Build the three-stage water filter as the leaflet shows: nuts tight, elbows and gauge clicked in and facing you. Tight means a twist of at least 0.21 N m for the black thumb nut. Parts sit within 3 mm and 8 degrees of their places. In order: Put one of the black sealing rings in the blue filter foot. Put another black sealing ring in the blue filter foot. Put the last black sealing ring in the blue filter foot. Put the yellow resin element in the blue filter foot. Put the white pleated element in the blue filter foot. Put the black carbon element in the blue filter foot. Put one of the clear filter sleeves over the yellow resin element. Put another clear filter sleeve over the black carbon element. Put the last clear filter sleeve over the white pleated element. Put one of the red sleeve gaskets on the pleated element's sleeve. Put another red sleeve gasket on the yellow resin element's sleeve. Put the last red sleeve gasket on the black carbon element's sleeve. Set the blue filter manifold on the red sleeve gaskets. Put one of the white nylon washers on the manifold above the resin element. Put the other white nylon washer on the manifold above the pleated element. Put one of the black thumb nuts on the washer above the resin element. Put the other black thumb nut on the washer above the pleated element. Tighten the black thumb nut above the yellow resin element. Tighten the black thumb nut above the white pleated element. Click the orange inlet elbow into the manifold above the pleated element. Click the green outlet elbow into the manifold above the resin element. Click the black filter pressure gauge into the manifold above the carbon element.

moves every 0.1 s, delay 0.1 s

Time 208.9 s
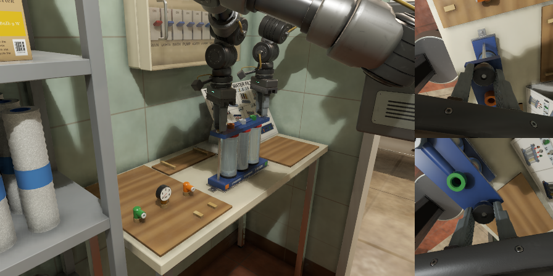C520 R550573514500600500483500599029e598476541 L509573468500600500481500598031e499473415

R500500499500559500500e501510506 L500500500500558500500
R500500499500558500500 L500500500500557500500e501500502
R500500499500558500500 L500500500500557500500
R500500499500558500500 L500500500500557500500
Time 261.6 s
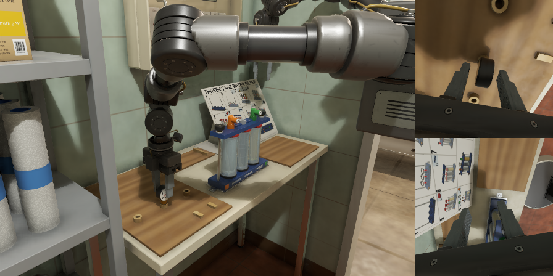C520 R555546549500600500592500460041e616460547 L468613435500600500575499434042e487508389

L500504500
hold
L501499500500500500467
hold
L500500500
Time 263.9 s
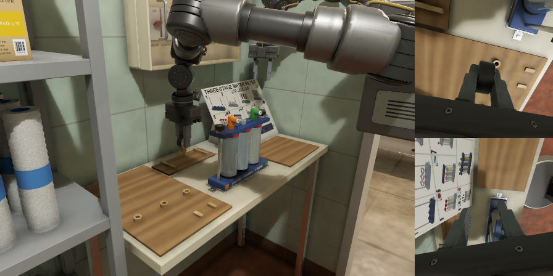C520 R555546549500600500592500460041e616460547 L484583470500600500575500434019e494490415

L529460527e516471521
L531461524e519466520
L533461524e520467519
L535464521e521468516
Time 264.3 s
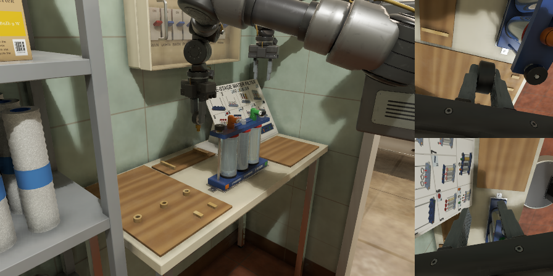C520 R555546549500600500592500460041e616460547 L496567481500600500575500434019e502477424

L539467520e523469516
L544474517500501500500
L548483515
L549500510
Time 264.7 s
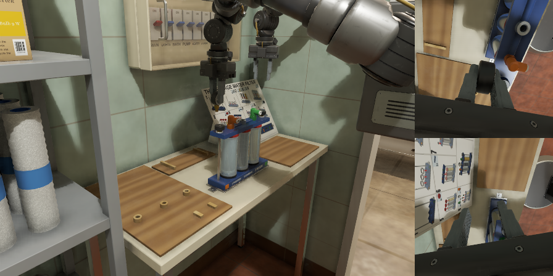C520 R555547549500600500592500460041e616460547 L513554489500600500575500434019e510467430

L546514506
L533523503
L519523501
L507515500
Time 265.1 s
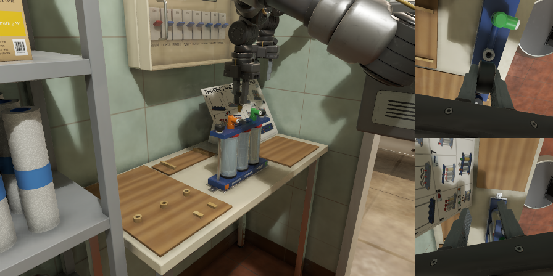C520 R555546549500600500592500460041e616460547 L529560491500600500575500434019e512472436

hold
hold
hold
hold
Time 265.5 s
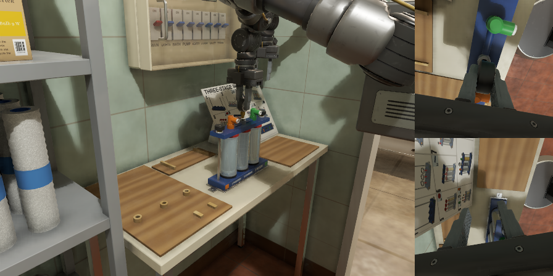C520 R555546549500600500592500460041e616460547 L530563491500600500575500434019e511473436

L500501500
L500502499
L500504499
L500505499
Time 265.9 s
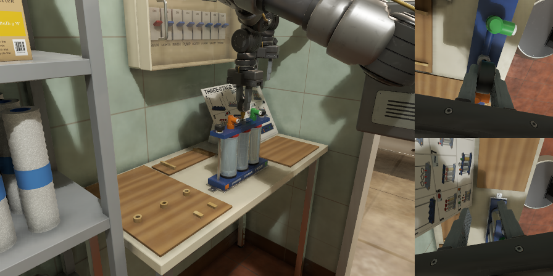C520 R555547549500600500592500460041e616460547 L530563491500600500575500434019e511473436

L500505500
L500505500
L500506500
L500506500
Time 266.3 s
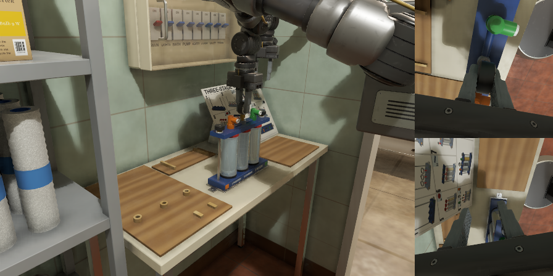C520 R555546549500600500592500460041e616460547 L530566491500600500575500434019e511475436

L501506500
L500505500
hold
L501503500
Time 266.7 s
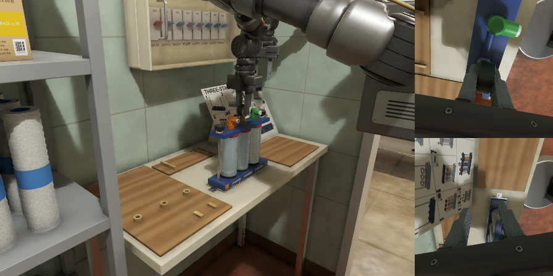C520 R555546548500600500592500460041e616460547 L530567491500600500575500434019e510476437

hold
hold
L500501500
L500499500
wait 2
L501499500499500500517
hold
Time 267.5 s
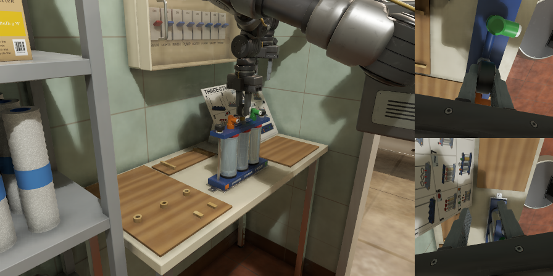C520 R555546549500600500592500460041e616460547 L530567491500600500575500434019e511476437

hold
hold
L500499500500500500500
hold
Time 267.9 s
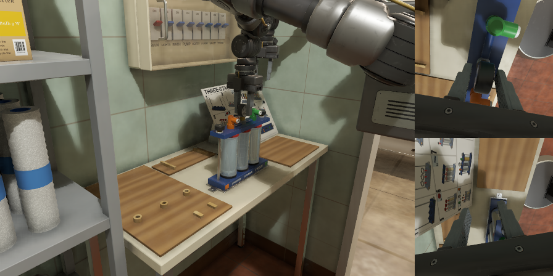C520 R555546549500600500592500460041e616460547 L530567491500600499575500434036e511476437

L499495499
L500486499
L500477500
L501472500
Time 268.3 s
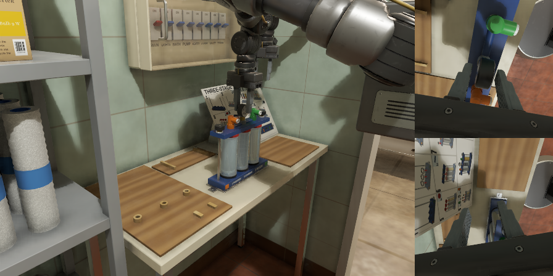C520 R555547549500600500592500460041e616460547 L529562491500600500575500434036e511472436

L503472494
L505472485e502476483
L508474472e501470474
L512476461e498470467
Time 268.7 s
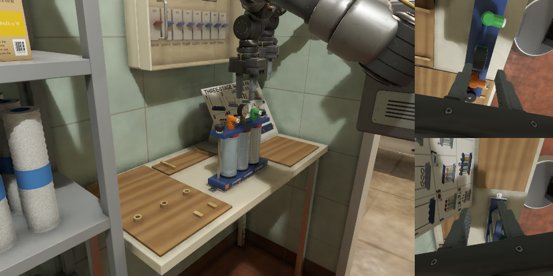C520 R555547549500600500592500460041e616460547 L531551486500600500575500434036e512463429

L514479459
L512482468
L508488481
L504495492
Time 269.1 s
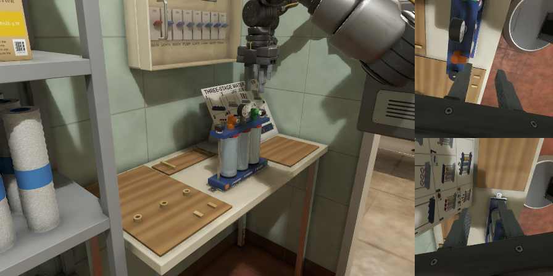C520 R555546548500600500592500460041e616460547 L536543472500600500575500434036e511456419

hold
hold
hold
hold
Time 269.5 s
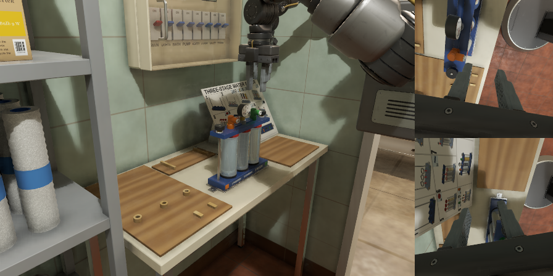C520 R555547549500600500592500460041e616460547 L536543472500600500575500434036e511456418

hold
hold
hold
hold
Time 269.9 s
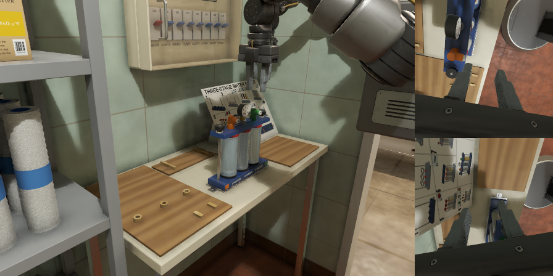C520 R555547549500600500592500460041e616459547 L536543472500600500575500434036e511456418

hold
hold
hold
hold
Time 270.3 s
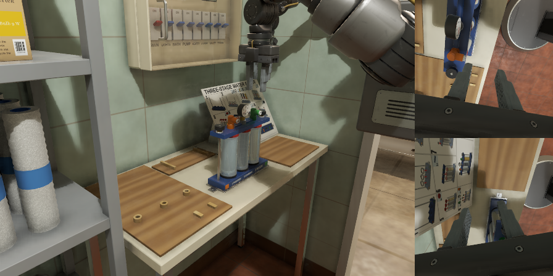C520 R555546549500600500592500460041e616459547 L536543472500600500575500434036e511456418

done
